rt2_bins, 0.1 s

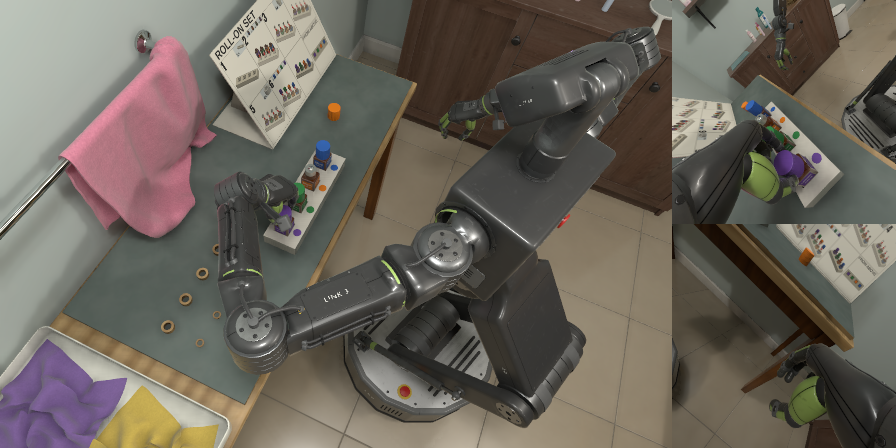R 316 -381 717, 0 0 -100, 87 49 0, 33, tips 15 23 124, 23 71 125, 6 71 125, -10 41 66, -21 39 60. L 391 255 890, 0 0 -100, -12 99 0, 18, tips 15 -24 124, 15 -69 125, 7 -45 63, -10 -43 56, -22 -42 51. Base. Camera -45 611 1836, 31 -39 -87, -71 -70 6

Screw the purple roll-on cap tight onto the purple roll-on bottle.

0 128 128 128 128 128 128 168 128 128 128 128 128 128 128 128 128 128 128 128 128 128 128 128 128 128 128 129 113 248 128 128 128 128 128 128 128 128 128 128 128 128 128 128 128 128 128 128
